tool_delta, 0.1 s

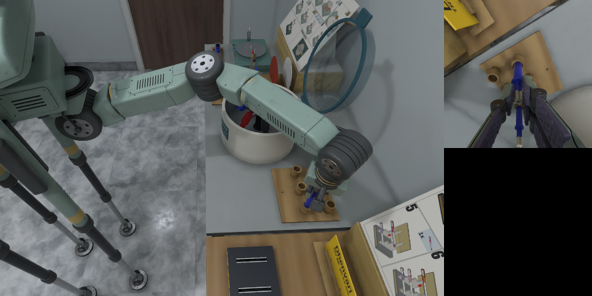R 256 595 352, 13 96 26, -89 0 46, 13. Base. Camera 732, 1 77 64, 100 -1 0

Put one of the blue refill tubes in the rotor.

R496500486500500500495 B500500500
